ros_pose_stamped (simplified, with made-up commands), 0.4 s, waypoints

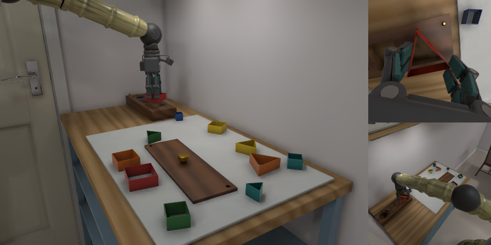R 873 -338 104, 0 -1 -100, -87 -49 0, 71. Base. Camera -42 -1012 358, 82 48 -32, 50 -87 -2
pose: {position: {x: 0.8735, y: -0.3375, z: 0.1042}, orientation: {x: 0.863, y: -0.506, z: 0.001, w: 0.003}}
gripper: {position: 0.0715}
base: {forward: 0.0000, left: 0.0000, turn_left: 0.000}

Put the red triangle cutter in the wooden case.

pose: {position: {x: 0.8767, y: -0.3332, z: 0.0994}, orientation: {x: 0.862, y: -0.506, z: 0.002, w: 0.001}}
gripper: {position: 0.0682}
